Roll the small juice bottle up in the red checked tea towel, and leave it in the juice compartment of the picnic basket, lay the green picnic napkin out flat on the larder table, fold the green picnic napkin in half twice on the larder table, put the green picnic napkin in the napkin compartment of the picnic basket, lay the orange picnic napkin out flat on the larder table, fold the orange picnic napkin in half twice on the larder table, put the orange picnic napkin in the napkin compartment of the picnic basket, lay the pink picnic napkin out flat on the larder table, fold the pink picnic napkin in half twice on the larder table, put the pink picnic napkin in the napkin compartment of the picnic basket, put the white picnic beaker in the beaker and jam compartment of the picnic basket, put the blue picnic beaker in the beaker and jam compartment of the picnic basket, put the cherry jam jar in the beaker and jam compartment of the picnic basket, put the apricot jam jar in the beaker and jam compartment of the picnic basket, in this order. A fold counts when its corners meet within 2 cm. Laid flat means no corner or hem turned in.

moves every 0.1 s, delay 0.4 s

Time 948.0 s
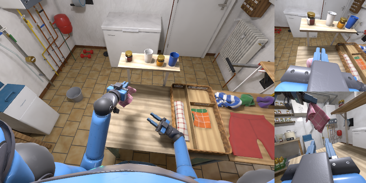C553 R520683338420473553556499583034e554653244 L485630363533542585593500464006e446653252 E506554

hold
hold
hold
hold
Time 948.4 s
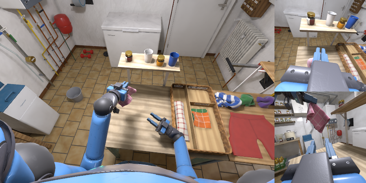C553 R520683338420473553556499583034e554653244 L485630363533542585593500464006e446653252 E506554

hold
hold
hold
hold
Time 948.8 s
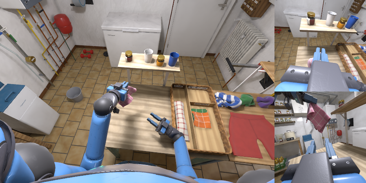C553 R520683338420473553556499583034e554653244 L485630363533542585593500464006e446653252 E506554

hold
hold
hold
hold
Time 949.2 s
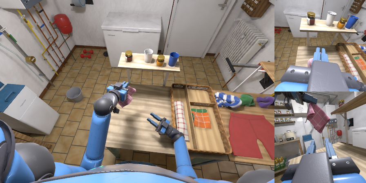C553 R520683338420473553556499583034e554653244 L485630363532542585593500464006e446653252 E506554

hold
hold
hold
hold
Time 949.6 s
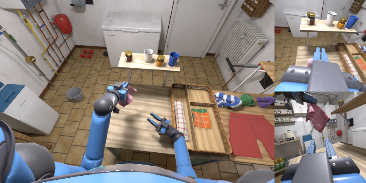C553 R520683338420473553556499583034e554653244 L485630363533542585593500464006e446653252 E506554

hold
hold
hold
hold
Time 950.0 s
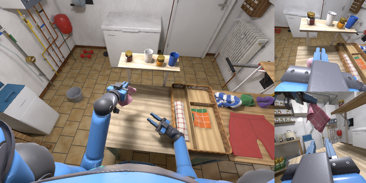C553 R520683338420473553556499583034e554653244 L485630363533542585593500464006e446653252 E506554

hold
hold
hold
hold
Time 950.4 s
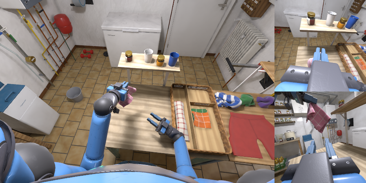C553 R520683338420473553556499583034e555653244 L485630363532542585593500464006e446653252 E506554

hold
hold
hold
hold
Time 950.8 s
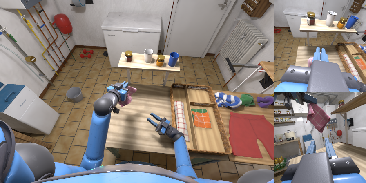C553 R520683338420473553556499583034e555653244 L485630363533542585593500464006e446653252 E506554

hold
hold
hold
hold
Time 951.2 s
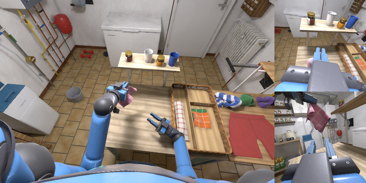C553 R520683338420473553556499583034e555653244 L485630363532542585593500464006e446653252 E506554

hold
hold
hold
hold
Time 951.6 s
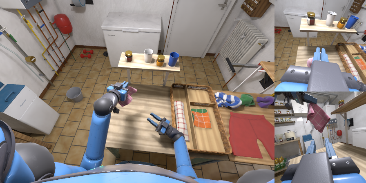C553 R520683338420473553556499583034e555653244 L485630363533542585593500464006e446653252 E506554

hold
hold
hold
hold
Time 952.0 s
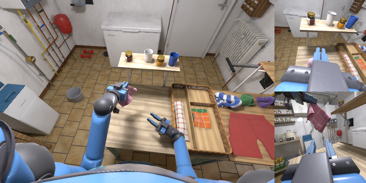C553 R520683338420473553556499583034e555653244 L485630363532542585593500464006e446653252 E506554

hold
hold
hold
hold
